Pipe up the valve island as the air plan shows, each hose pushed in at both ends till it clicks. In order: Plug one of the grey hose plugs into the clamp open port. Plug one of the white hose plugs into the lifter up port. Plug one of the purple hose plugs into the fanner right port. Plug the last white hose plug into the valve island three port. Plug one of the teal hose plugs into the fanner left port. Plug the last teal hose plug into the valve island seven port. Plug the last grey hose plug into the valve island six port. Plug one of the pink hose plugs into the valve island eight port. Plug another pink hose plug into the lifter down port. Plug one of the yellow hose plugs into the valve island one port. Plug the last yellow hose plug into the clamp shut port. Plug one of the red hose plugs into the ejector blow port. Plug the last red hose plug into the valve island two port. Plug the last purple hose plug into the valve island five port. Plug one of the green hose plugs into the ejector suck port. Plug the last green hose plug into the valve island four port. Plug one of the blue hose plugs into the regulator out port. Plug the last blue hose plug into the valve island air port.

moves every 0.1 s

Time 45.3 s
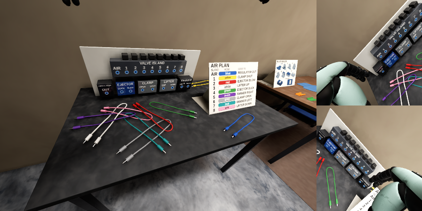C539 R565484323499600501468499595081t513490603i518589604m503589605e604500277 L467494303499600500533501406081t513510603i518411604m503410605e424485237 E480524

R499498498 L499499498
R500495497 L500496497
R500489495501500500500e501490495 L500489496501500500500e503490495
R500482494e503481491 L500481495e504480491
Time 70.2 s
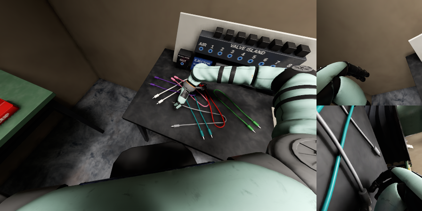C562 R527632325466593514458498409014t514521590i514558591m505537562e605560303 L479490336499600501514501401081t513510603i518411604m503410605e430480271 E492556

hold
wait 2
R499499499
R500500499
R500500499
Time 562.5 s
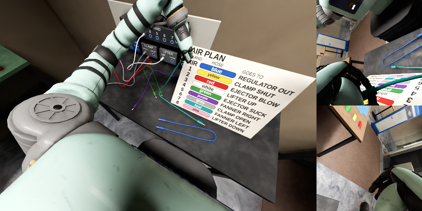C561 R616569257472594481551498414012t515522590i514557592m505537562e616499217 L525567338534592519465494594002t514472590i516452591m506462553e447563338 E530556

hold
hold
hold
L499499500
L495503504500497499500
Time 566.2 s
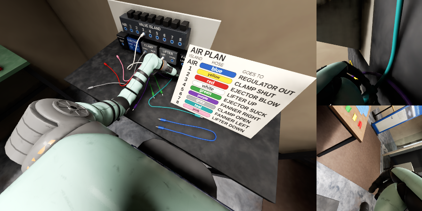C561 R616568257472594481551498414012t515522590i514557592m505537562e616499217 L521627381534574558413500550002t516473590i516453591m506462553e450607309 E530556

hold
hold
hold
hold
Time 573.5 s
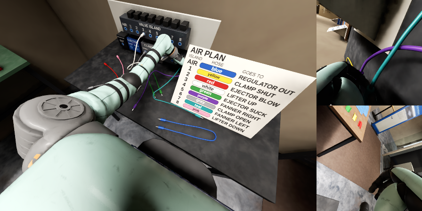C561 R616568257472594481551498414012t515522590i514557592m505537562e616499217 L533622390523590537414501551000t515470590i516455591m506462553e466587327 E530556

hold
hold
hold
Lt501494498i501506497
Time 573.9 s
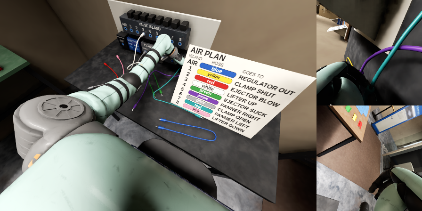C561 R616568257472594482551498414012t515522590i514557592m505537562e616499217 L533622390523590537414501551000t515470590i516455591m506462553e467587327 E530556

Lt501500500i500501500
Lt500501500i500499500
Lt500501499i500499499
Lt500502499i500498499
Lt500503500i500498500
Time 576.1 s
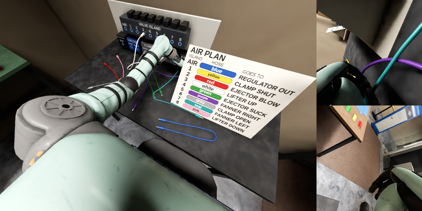C561 R616568257472594481551498414012t515522590i514557592m505537562e616499216 L530622386522590537414500551011t514477591i514444592m506464562e462591325 E530556

hold
Li501505500
Lt500498500i500505500
Li500504500
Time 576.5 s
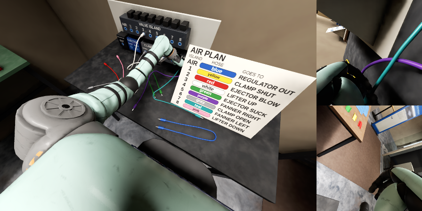C561 R616568257472594481551498414012t515522590i514557592m505537562e616499216 L530622386522590537414500551003t515473591i515450592m506464562e463591325 E530556

Lt500499500
Lt500497500
Lt500496500
Lt500498499i501503499
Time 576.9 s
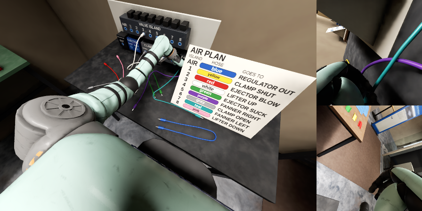C561 R616568257472594481551498414012t515522590i514557592m505537562e616499216 L530622386522590537414500551000t515470591i515453592m506464562e463591325 E530556

Lt500498500i500501500
Lt500498499i500503499
Lt500495497i500505497m500500498
Lt500495497i501505497m500500497
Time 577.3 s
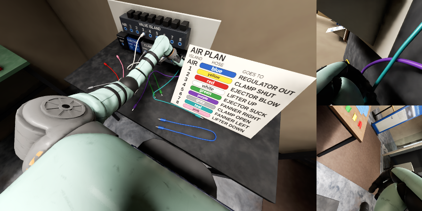C561 R616568257472594481551498414012t515522590i514557592m505537562e616499216 L530622386522590537414500551000t515469591i516454592m506464561e462591325 E530556

Lt500496498i501504498
Lm500500497
Lt500497499i501503499
Lm500500498
Li500502499m500499499
Lt500498499
Lm500500501
Lm500500502
Lt500499499i500501499m500500503
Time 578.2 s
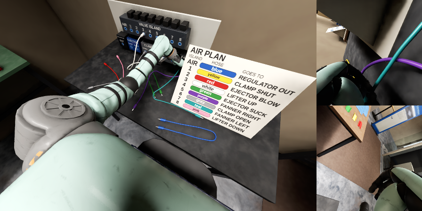C561 R616568257472594481551498414012t515522590i514557592m505537562e616499216 L531622386522590537414500551000t515469591i516454592m506463558e462591325 E530556

L500499500
L501499501
L501498502t500498499i501502499
L501498502t500496499i501503499
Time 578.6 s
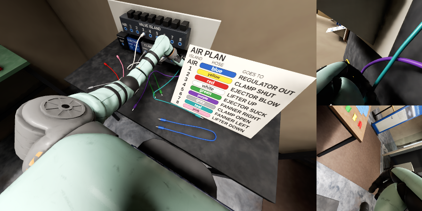C561 R616568257472594482551498414012t515522590i514557592m505537562e616499217 L531622386522590537414500551000t515470590i516454591m506463560e463590325 E530556

L501499502t500496498i501504498m500500498
L501499502
L501498503i500504499m500500497
L502498503t500496499i500504499m500500497
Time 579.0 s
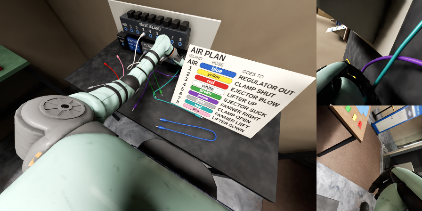C561 R617568257472594482551498414012t515522590i514557592m505537562e616499217 L532622387522590537414500551000t516469590i516454591m506463558e465589326 E530556

L502499503t499495498i500505498
L502499503i501504499m500500498
L502499504
hold
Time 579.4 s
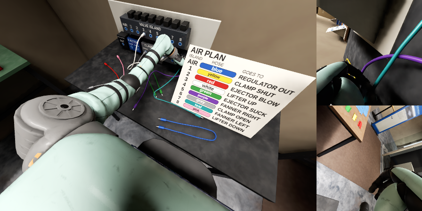C561 R617568258472594482551498414012t515522590i514557592m505537562e616499218 L532622388522590537414500551000t516470590i516454591m506463555e466588327 E530556

hold
Lt499496499i499503499
Lm500500501
hold
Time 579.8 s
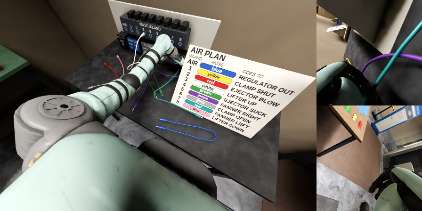C561 R617568257472594482551498414012t515522590i514557592m505537562e616499217 L532622388522590537414500551000t515470590i516454591m506463555e466588327 E530556

hold
L500499500t500493497i501506497m500500501
L499499499t501488494i502510494
Lt502484491i503514491m500500499
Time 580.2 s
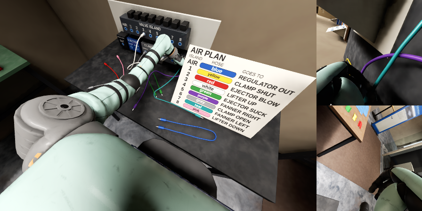C561 R617568257472594482551498414012t515522590i514557592m505537562e616499217 L532622388522590537414500551000t515470590i516455591m506463556e465588326 E530556

L499499499
Lm500500498
Lm500499498
hold
hold
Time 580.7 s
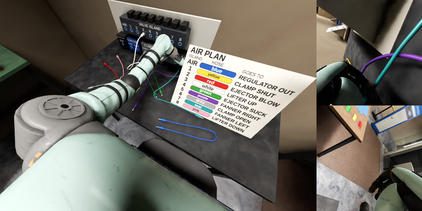C561 R616568257472594482551498414012t515522590i514557592m505537562e616499217 L532622388522590537414500551000t515469590i516455591m506462553e465589326 E530556

L498499499
L498499498
L498499498t501486492i502512492
L498499498t501490495i502508495m500500499
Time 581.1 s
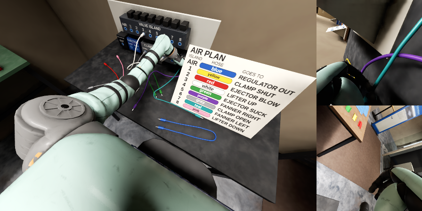C561 R616568257472594481551498414012t515522590i514557592m505537562e616499217 L531622387522590537414500551000t515469590i516455591m506462553e464589325 E530556

Lt500492496i501507496
Lt500490495i500509495
Lt500488494i500510494
Lt501487493i501511493
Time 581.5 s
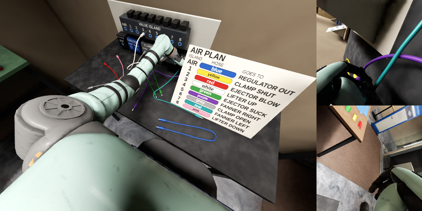C561 R616568257472594481551498414012t515522590i514557592m505537562e616499216 L531622387522590537414500551000t516469591i519455592m506462552e464589325 E530556

Lt501485492i500512492
Lt501484490i502514490
hold
L499499498
L498499497
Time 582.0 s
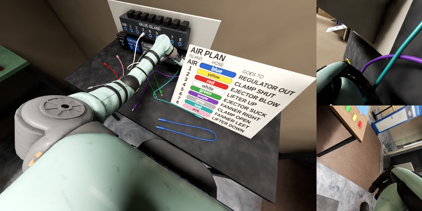C561 R616568257472594481551498414012t515522590i514557592m505537562e616499216 L531622387522590537414500551000t515469591i516455592m506462552e464589325 E530556

hold
L498499497
L498499496
hold
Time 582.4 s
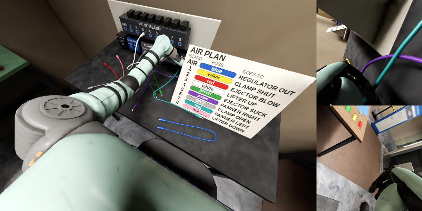C561 R616568257472594481551498414012t515522590i514557592m505537562e616499216 L531622386522590537414500551000t515469591i516455592m506462552e463590325 E530556

hold
hold
hold
hold
L499498498
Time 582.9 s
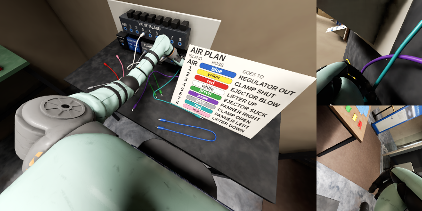C561 R616568257472594481551498414012t515522590i514557592m505537562e616499216 L531622386522590537414500551000t515469591i516455592m506462552e463590325 E530556

hold
hold
hold
Lt502485491i503513491m500500501
